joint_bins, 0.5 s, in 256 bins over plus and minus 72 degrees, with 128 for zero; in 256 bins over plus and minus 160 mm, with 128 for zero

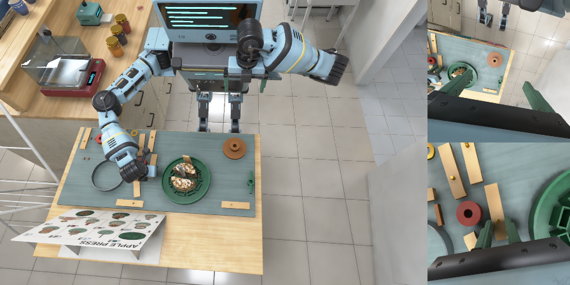R joints 116 37 -97 73 104 -100 36, 535 -275 28, -36 0 -93, -1 100 0, 27. L joints 153 29 -72 101 131 -115 86, 344 123 396, 0 0 -100, 0 100 0, 110. Torso joints 407. Base. Camera 893 87 1051, -45 -7 -89, -8 100 -4

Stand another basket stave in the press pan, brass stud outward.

133 138 134 141 131 138 109 0 128 128 128 128 128 128 128 255 128 128 128 128
